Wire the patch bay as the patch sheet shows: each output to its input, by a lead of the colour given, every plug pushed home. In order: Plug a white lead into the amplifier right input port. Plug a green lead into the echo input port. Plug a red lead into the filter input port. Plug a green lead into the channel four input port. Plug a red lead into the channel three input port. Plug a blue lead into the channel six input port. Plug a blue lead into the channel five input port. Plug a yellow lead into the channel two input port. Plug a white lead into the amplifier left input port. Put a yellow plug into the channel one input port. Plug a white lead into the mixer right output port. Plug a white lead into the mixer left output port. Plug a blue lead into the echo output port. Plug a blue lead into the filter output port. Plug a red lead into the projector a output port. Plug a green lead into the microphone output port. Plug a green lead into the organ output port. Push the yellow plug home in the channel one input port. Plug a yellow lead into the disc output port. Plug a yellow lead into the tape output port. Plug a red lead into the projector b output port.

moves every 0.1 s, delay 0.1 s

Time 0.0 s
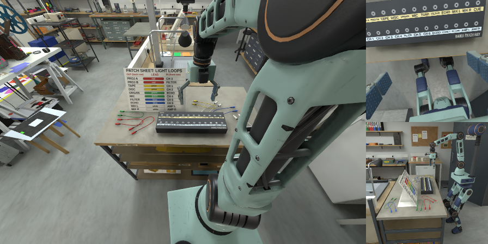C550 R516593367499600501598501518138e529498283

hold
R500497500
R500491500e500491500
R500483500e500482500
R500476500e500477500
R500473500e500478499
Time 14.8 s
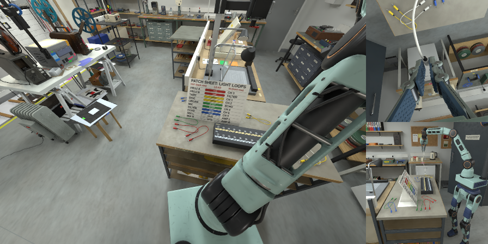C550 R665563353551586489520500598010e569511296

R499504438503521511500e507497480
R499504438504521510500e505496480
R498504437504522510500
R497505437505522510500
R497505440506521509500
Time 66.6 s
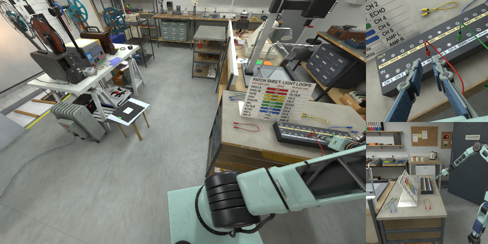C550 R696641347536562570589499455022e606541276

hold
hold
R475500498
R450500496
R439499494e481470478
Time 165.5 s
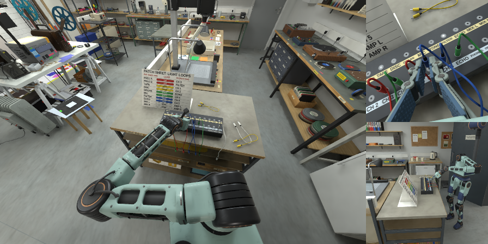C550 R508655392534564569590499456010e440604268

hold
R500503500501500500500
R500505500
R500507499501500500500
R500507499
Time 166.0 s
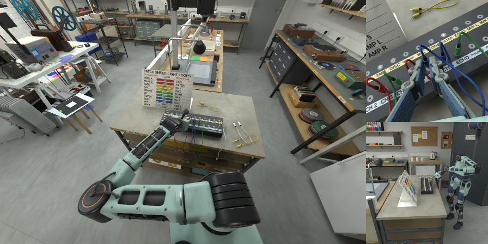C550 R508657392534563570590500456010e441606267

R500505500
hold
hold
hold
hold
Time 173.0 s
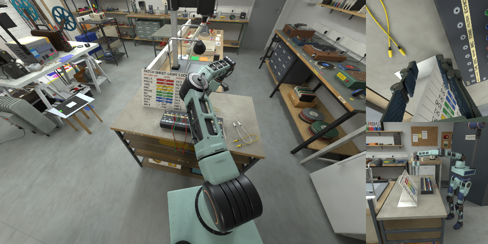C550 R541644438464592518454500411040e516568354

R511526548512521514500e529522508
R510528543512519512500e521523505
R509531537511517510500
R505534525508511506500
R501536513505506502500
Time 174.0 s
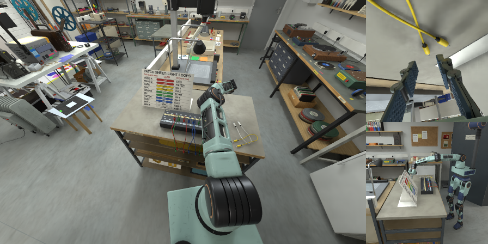C550 R546664459457577547428501431040e530583357

hold
R498507501500499500478
R496514502500497500500
R496517502500497500500
R497515502501498500500
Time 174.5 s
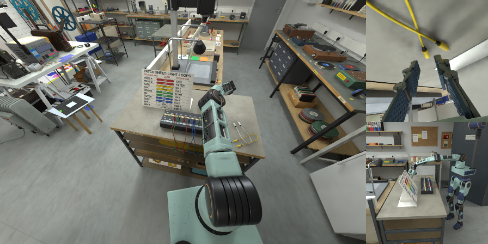C550 R545669460455577545430501429019e532587357

R498513501
R499511500
hold
R500502499
hold
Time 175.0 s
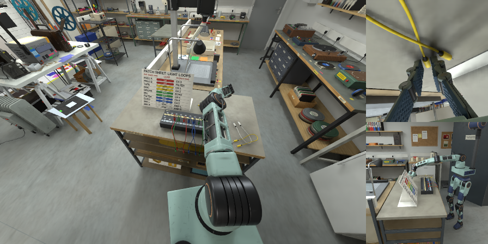C550 R544674460455577546430502428018e533590357

hold
hold
R500500500500499500482
hold
hold
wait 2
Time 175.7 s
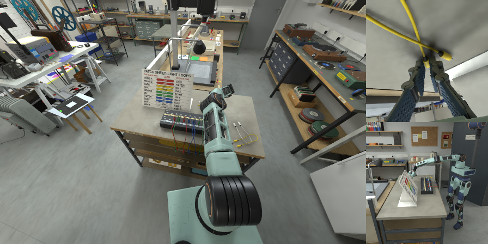C550 R544674460455577545431502428011e534590357

hold
hold
hold
R500497500
R500494500e496499500
R499487500
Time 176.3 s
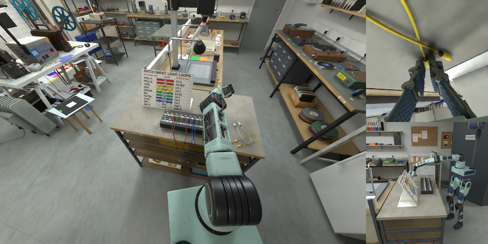C550 R544673460455577545431502428010e533590357

R498481500
R496471500
R493464498
R489456497499500500500e481472498
R487450497
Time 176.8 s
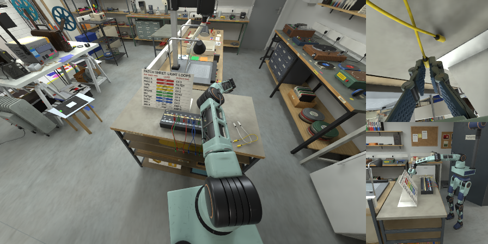C550 R542659459455577546431502428010e526579356

R483446497
R481443497
R480443496e481470491
R480442496
R479444495
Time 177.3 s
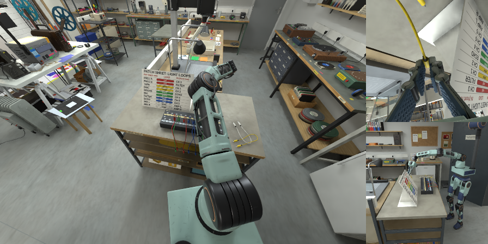C550 R533629458455577545430502428010e516561352

R479442496e488471487
R480443495e490475488
R482446496e494478488
R486451497e499482490
R490456497500500500500e502485493
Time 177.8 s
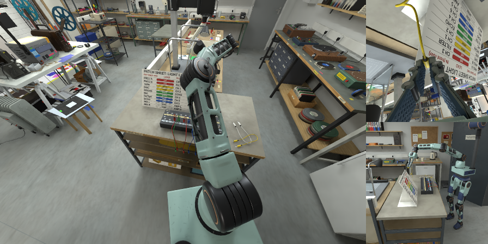C550 R522598455455577545431502428010e512547346

R492461498
R494466499
R498473500
R500478500
R500483500
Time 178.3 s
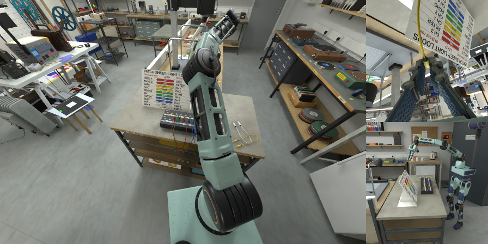C550 R519580454455577545430502428010e515542344

R499488500
R500492500
R500494500
hold
hold
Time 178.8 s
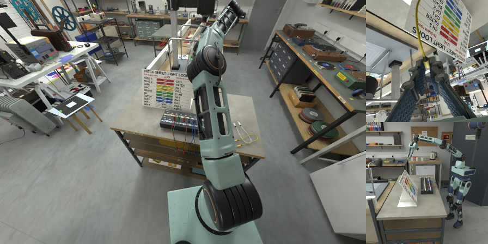C550 R519575454455577545431502428010e517541344

hold
R500500500
B499498500
B497491500
B494482500
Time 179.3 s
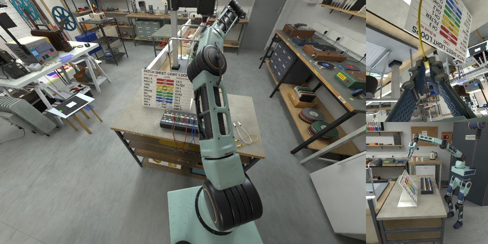C550 R519575454455577545431502428010e518541343

B492476500
B491475500
B493479500
B496488500
hold
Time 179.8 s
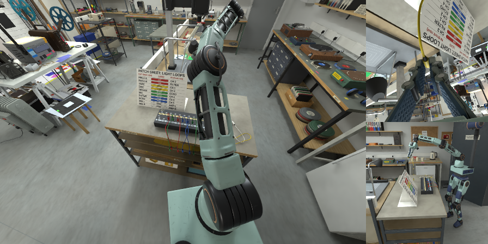C550 R519575454455577545431502428010e517541344

hold
hold
hold
hold
hold
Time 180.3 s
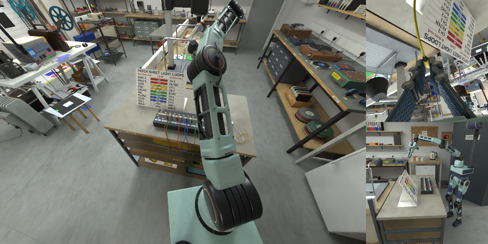C550 R519575454455577545431502428010e517541343

hold
hold
hold
R499499498
R498497496499499499500
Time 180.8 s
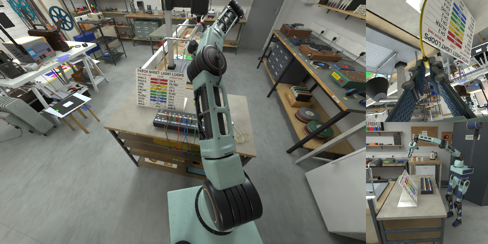C550 R519575454455577545431502428010e517541343

R497493492498498498500
R497490487498498498500
R495486481498497498500
R492482477497496497500
R491479472496495495500
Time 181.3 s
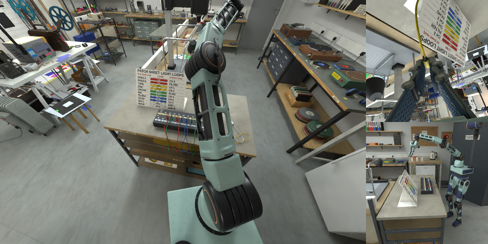C550 R517569447456580541434502425010e514536340

R490477468495495495500
R487474462494494494500
R484472458494493494500e486484481
R480473456495493494500e480484479
R476475454495493493500e480481474
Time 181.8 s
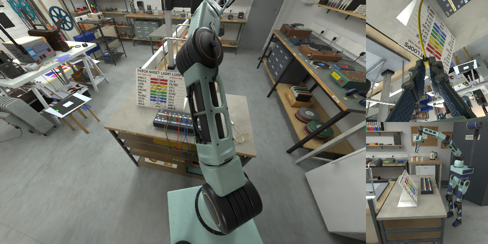C550 R510556428461587530442502419010e506526329

R472479455494494493500e483478468
R469483455495494494500e485476464
R466488457496494494500e482480463
R462492457496495495500e479485464
R459494458496496495500e478489464
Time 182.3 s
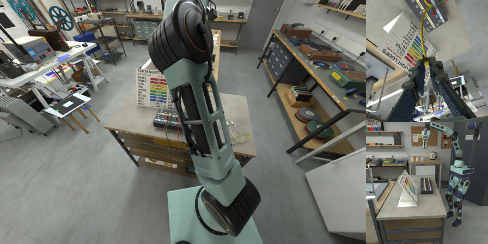C550 R494546404468593520451502413010e495515309

R457497458496496495500e478491463
R455499459497496496500e480494464
R455501460497496496500e482497465
R456505461497495495500e482500469
R459510464496494494500
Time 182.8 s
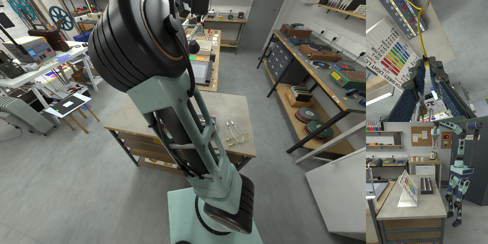C550 R471546382474596514457502410010e485512289

R463516466496493492500
R468521469496492491500
R473526470495490489500
R479531472495489487500
R484538476495487485500
